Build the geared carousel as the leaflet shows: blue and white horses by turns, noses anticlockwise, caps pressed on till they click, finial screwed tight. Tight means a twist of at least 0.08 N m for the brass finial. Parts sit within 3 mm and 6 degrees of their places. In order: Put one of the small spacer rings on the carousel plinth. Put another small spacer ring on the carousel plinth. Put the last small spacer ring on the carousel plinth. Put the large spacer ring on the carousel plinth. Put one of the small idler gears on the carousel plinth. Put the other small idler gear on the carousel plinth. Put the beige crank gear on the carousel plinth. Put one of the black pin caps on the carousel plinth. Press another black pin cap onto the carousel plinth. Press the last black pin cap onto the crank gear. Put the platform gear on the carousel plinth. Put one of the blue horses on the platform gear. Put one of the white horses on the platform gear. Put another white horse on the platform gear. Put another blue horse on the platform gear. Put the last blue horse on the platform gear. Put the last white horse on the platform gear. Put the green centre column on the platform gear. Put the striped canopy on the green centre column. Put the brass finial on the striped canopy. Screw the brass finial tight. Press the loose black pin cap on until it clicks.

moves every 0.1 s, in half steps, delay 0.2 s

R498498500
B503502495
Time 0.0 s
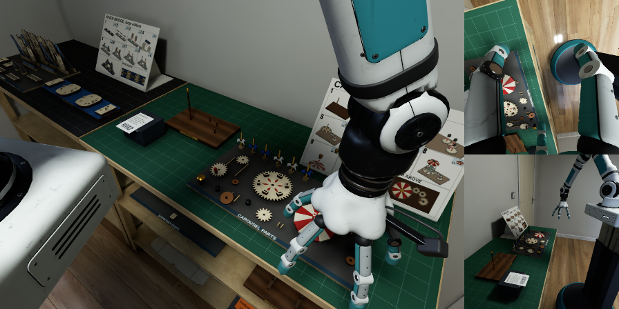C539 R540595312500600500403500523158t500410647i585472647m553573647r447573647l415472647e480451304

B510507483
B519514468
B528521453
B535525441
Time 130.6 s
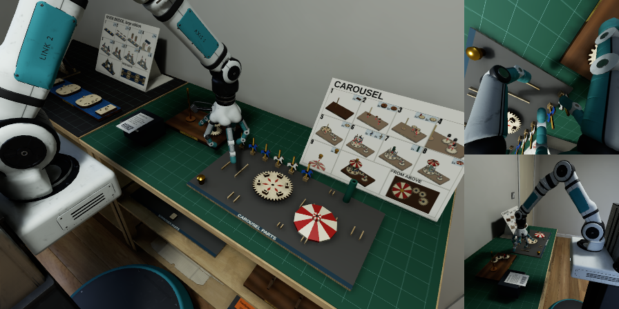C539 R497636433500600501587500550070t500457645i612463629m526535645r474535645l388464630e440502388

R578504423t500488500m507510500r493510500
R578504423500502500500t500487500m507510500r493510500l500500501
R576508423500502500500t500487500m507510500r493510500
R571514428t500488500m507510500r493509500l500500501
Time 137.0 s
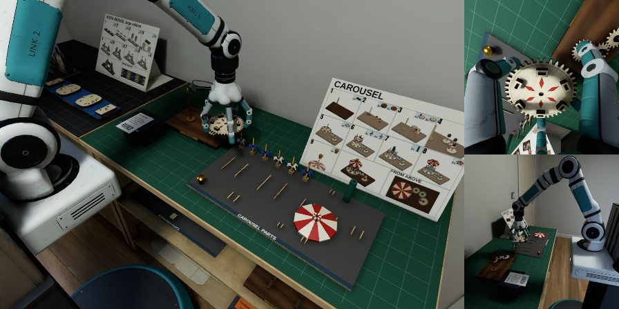C539 R494620441500600499587500549116t500433647i589471645m539553647r461553647l405469643e433498385

R459462604
R463464604500498502500
R465464605500498502500
R463468602
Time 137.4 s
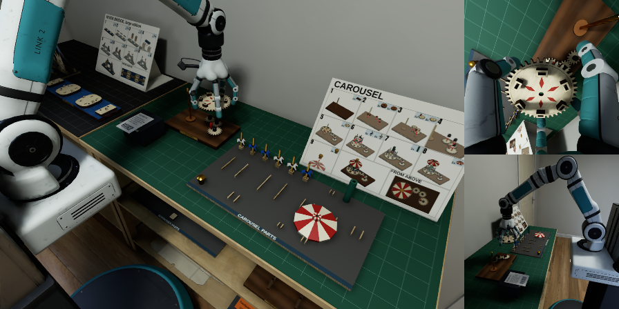C539 R484612464500600499586500551116t500433647i589471645m539553647r461553647l405469643e429499393

R465480593502498500500
R473494576m490486499r510485499
R484508546502498500500
R494514519
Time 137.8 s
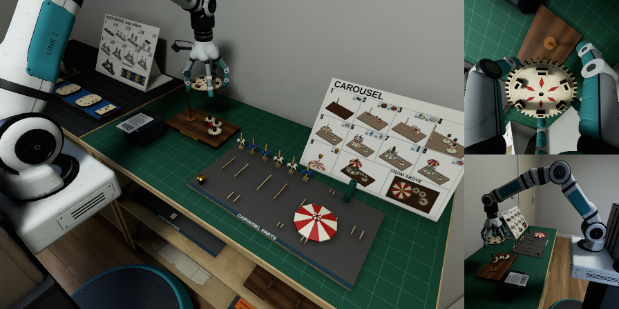C539 R476607486500600499585501552116t500433647i589471645m539553647r461553647l405469643e428505404

R499510504
hold
hold
hold
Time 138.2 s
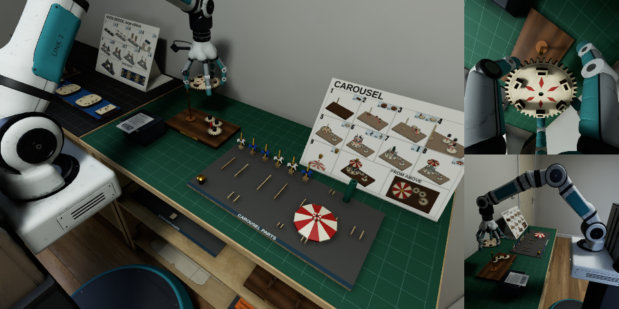C539 R475609490499600499585501553116t500433647i589471645m539553647r461552647l405469643e428509408

hold
hold
R501498494
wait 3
R478498499
R451498501
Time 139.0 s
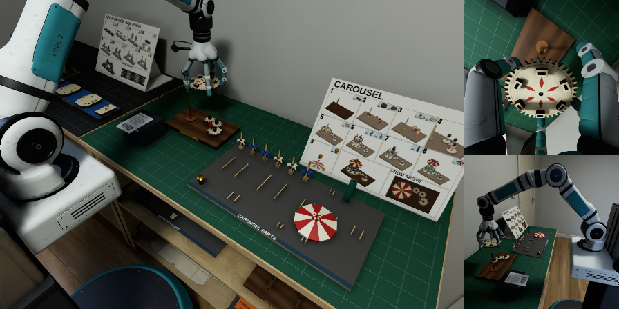C539 R475609490499600500585501553116t500433647i589471645m539553647r461552647l405469643e428508408

R432500503
R428506502
R449514501
R478518499500500500500
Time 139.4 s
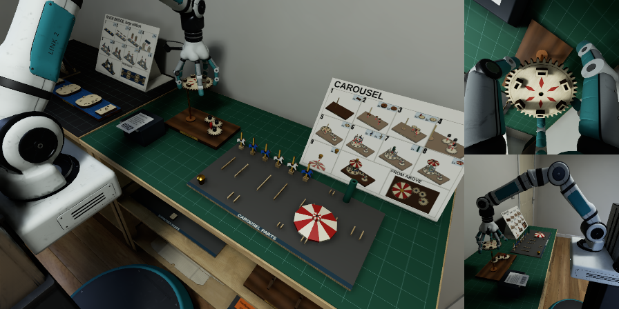C539 R466610491500600500585501553116t500433647i589471645m539553647r461552647l405469643e424506407

R494512499
hold
Rm491486500
hold
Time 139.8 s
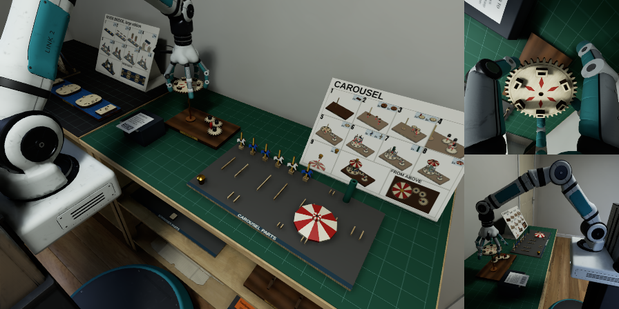C539 R459613492500600499585500553116t500433647i589471645m539553647r461552647l405469643e422506408

R501498496
R501504496
R501512496
R500514498
R500512498
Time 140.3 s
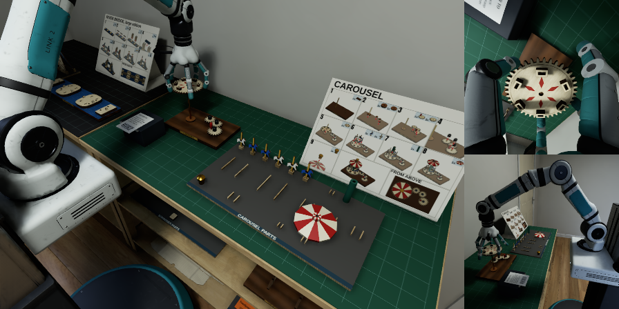C539 R459613491500600499585500553116t500433647i589471645m539552647r461552647l405469643e422506408

R500506498
hold
hold
R501498496
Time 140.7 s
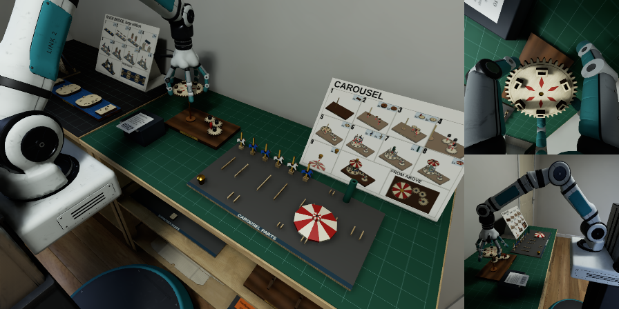C539 R459616491500600499585501553116t500433647i589471645m539552647r461552647l405469643e422507409

R501502496
R501518496
R500538498
R500554498
R498564498
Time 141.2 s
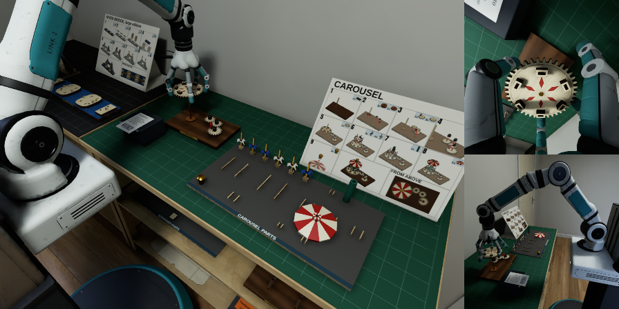C539 R459618491500600499585500553116t500433647i589471645m539552647r461552647l405469643e422507409

R500562498m493493499r508487499
R504558499t500515498m495493498r505495499
R502548498t500514498m496494499r505495499
R502534498t500510498m498496499r503497499l496499498
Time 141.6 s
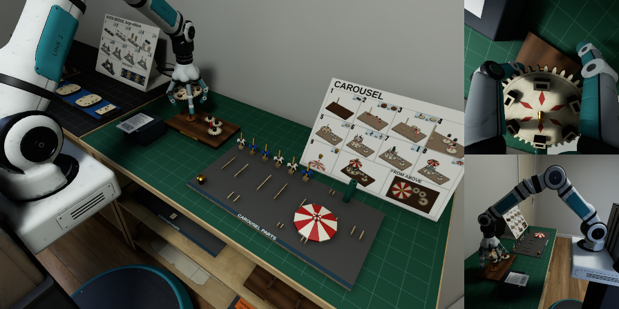C539 R459632491500600499585501553088t500444646i589471645m531541647r470540646l405469643e425513415

R502518498t500498500m500500501r500499500l499500499
Rt500492502m501503501r498502501l501500500
Rt500492502m502503501r497502501
Rm501503500r498502500
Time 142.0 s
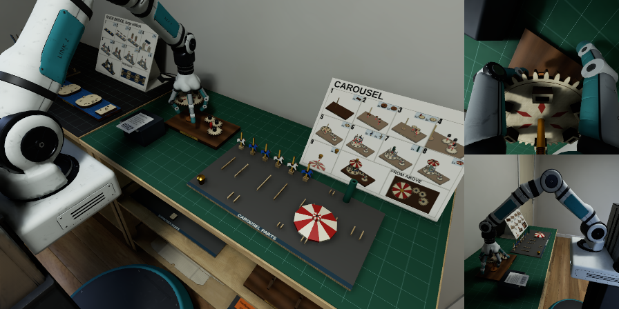C539 R459638491500600499585500553081t500451645i589471645m530539646r472538645l403469642e425515417

Rt500498500m501502500r498502500l498500500
Rt500493501i504499498m503504500r497504500l496499498
Rt500485501i510497495m506508500r494509500l492497495
Rt500478500i513496493m509513500r491514501l489496492
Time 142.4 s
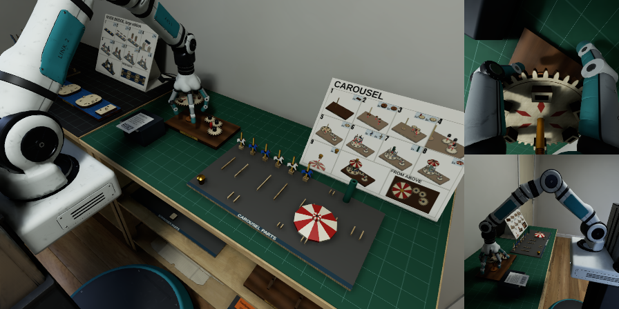C539 R459638491500600500585500553091t500442647i589471645m531542647r469540646l405469643e426515417

Rt500475498i516495490m510515500r490517501l489496491
R499498496t500485498i514495490
Rt500496499i510497492l494498494
Rt500503500i506498495l496499497
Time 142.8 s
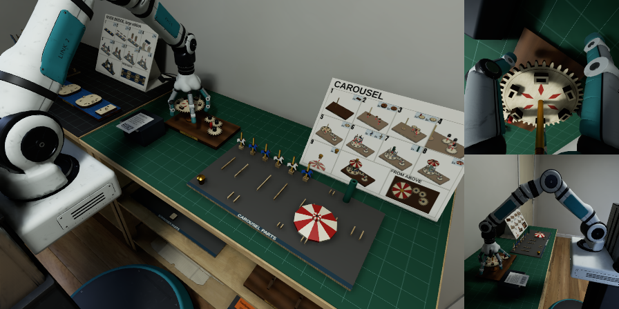C539 R459638492500600500585500553126t500420647i602467638m540554647r460553647l394466635e426515417

R500498498t500504501
Rt500503501i503499497l496499496
Rt500503500i502499498l497499497
Rt500503500
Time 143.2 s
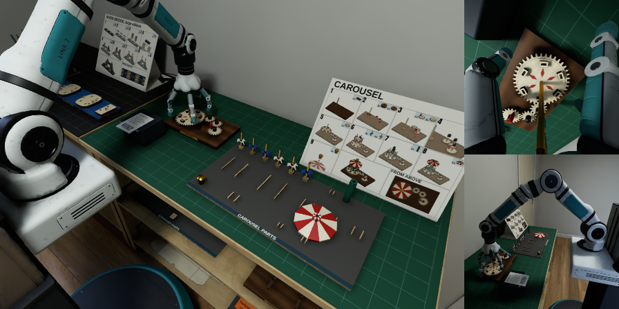C539 R459638491500600499585500553138t500417646i611464631m543560647r457560647l390464632e426515417

Rt500503500
Rt500503500
R500494498t500503500
R500480498t500503500
R500464498t500502500
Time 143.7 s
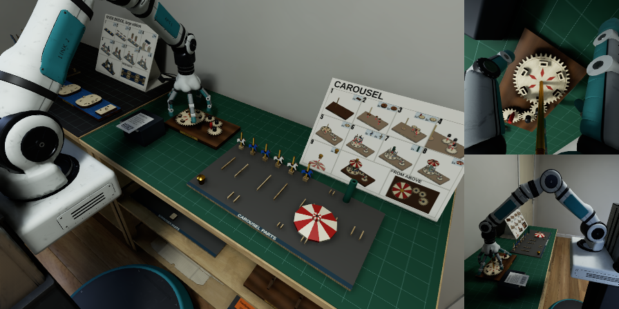C539 R459638491500600499585500553135t500422647i613463629m544560647r457560647l388464629e426515417

R504458509t500502500
R511462525
R520480549500502500500
R525500563500504500500
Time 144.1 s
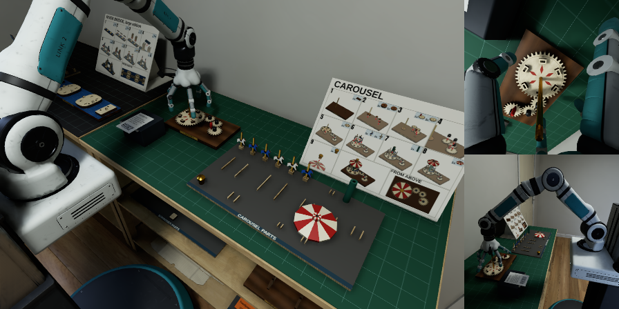C539 R459632492500600500585500553133t500425647i613463629m544560647r457560647l388464629e425513415

R522526556502506500500
R514544538
R507544516
R503534505502502498500
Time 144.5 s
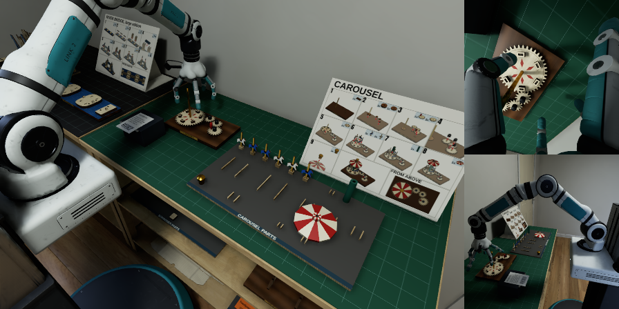C539 R464632504500600499586501550132t500425647i613463629m544560647r457560647l388464629e428522422

R502516498
R501504496500500500500
hold
hold
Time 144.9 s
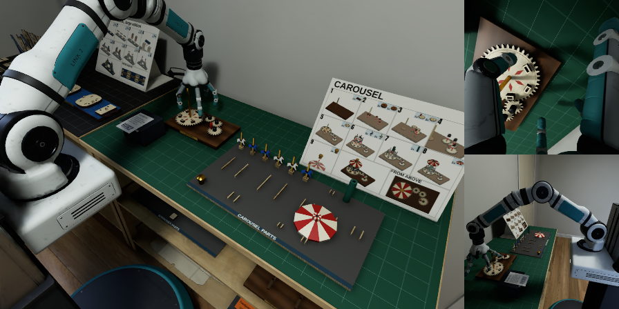C539 R465640507500600500587500549132t500425647i613463629m544560647r457560647l388464629e429527425

R500512498
R498524498
R500526498
R500518498
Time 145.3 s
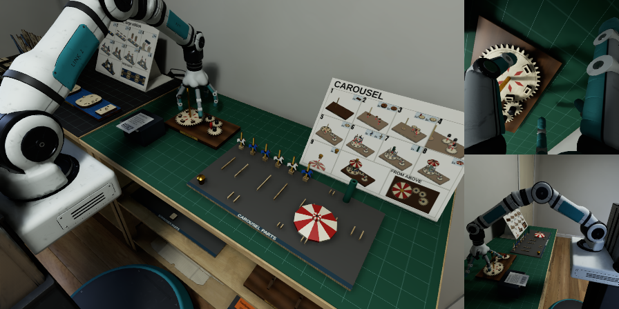C539 R465642507500600500587500549132t500425647i613463629m544560647r457560647l388464629e429528426

R499510496
R499500494
R500496492
R500498492
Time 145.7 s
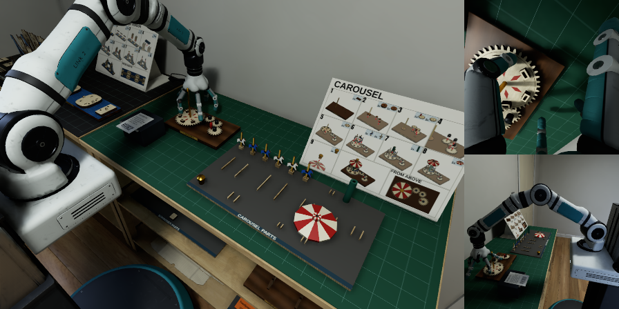C539 R465646507500600500587500549132t500425647i613463629m544560647r457560647l388464629e430530427

R500498492
R500498492
hold
hold
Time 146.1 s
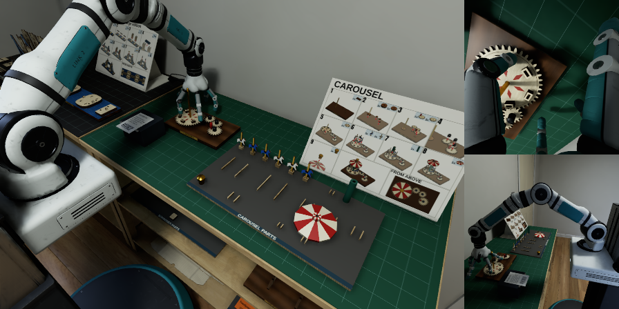C539 R464646506500600500587500549132t500425647i613463629m544560647r457560647l388464629e430529426

R500488500
R502478502
R502472502
R500472500
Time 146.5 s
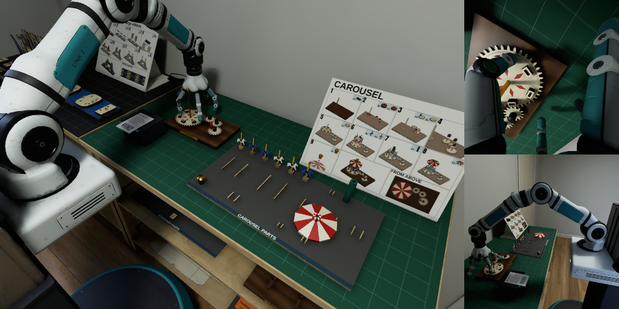C539 R464645506500600500587500549132t500425647i613463629m544560647r457560647l388464629e429528426

R498482498
hold
R501498496
hold
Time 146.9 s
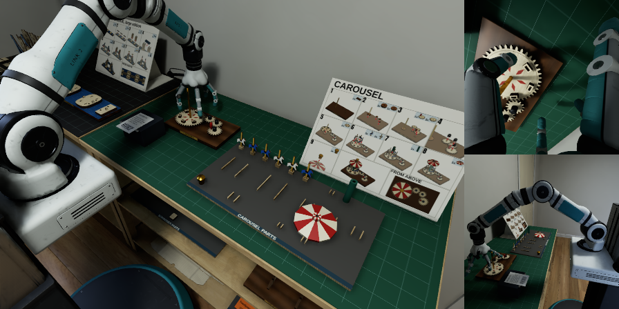C539 R464640506500600500587500549132t500425647i613463629m544560647r457560647l388464629e429527425

R502494500t500501500m499499500
R507484514t500505500m497496500r502497500
R512470527t500508500m495493500r504494500
R524462532t500511500m494492500r506491500
R535462526t500509500m493491500r506491500
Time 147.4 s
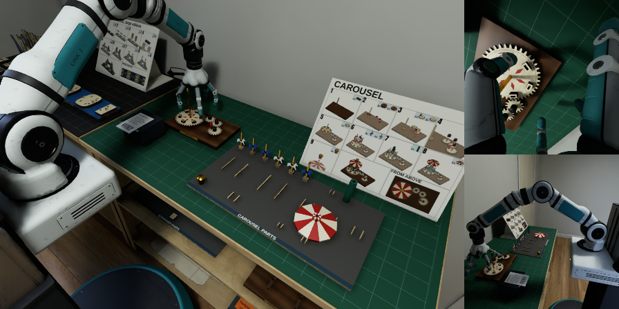C539 R465639507500600500587500549130t500427647i613463629m543559647r457560647l388464629e429527425

R555470494t500506500m493491500r506491500
R569478458t500504500m493490500r506491500
R576486427t500505500m493490500r507491500
R577492412t500506500m493490500r507491500
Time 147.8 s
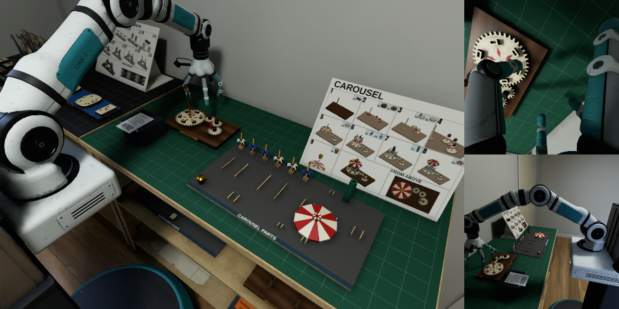C539 R473632512500600500587500549106t500438647i613463629m535549647r464550647l388464629e432531426

R576496406t500507500m493490497r507491499
R574498406t500509500m493490493r507490495
R574500406t500510500m493491489r507490491
R576498404t500511498m494492489r506491489
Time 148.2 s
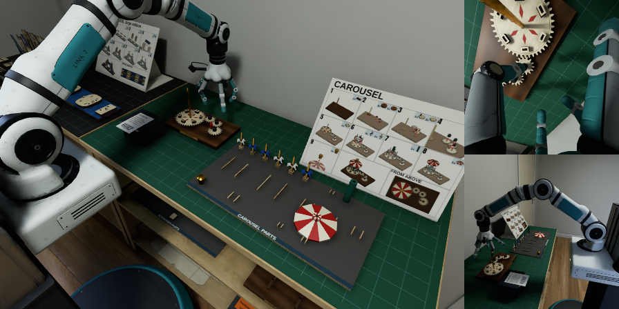C539 R489631495500600500587500549084t500444647i613463629m527537646r471540647l388464629e439524417

R576498404500498498500t500511493m494492492r506492490
R574498406500496498500t500511490m494492496r506492494
R574498406500494498500t500511488m494491499r506491497
R574498406501490496500t500511492m494491500r506492499
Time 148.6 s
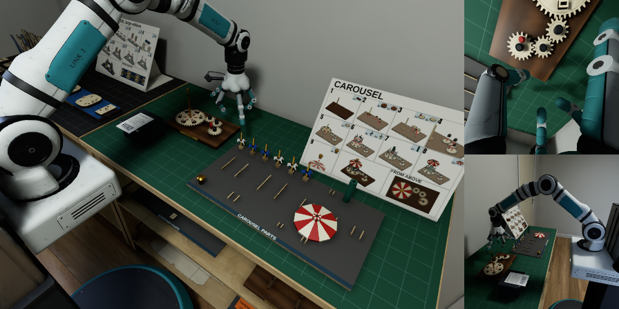C539 R506631475500600501587500550056t500457645i613463629m519526634r480528636l388464629e445519408

R574500406503486495500t500509496m497496500
R574498406503482495500t500507499m497496500r503496500
R574498406503482495500t500505499m498498499r503496499
R572498405504482493500t500505500r502497500
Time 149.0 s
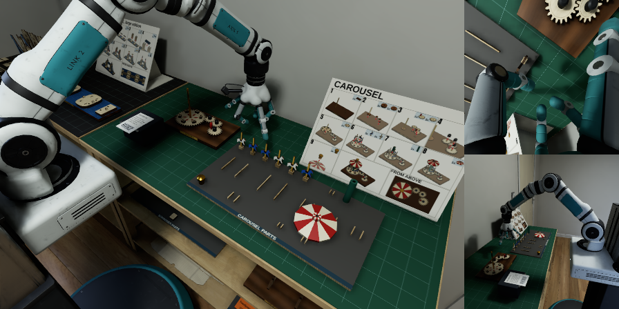C539 R522631455502600503583497556032t500471633i613463629m513517633r486519633l388464629e451516398

R572498405504482493500t500505500
R574498406503482495500t500505500r501499500
R574500406503482495500t500502499m499499499r501499499
R572502405503484495500t500505496i498501502m497495497r504495496l503501503
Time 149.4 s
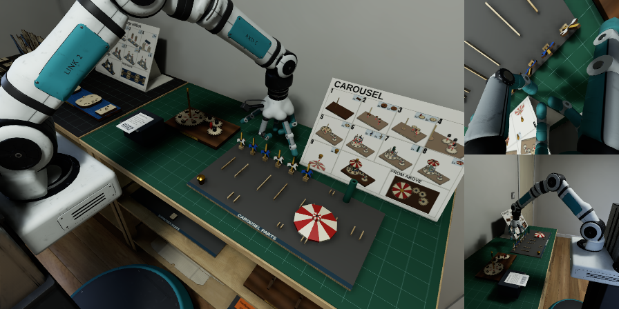C539 R538631434506600506574492567024t500478633i613463629m511515632r489515633l388464629e457516388

R568504413503486495500t500501500i500500499m500499500r500499500l500500499
R560508421503490497500t500504498i499501501m498498498r502497498l502501502
R544512442502494498500t500506497i496501503m497496497r503496497l505501504
R524516464t500500501i501500499m501502501r499502501l498499499
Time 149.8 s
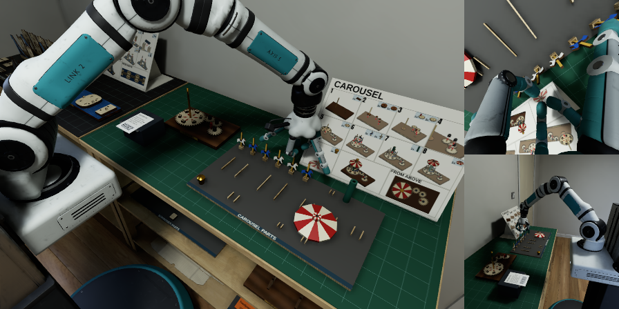C539 R554632415508599510564487575016t500482631i611464630m509512631r491512631l389464631e465520379

R509512486
Rm503504503r497504503
hold
hold
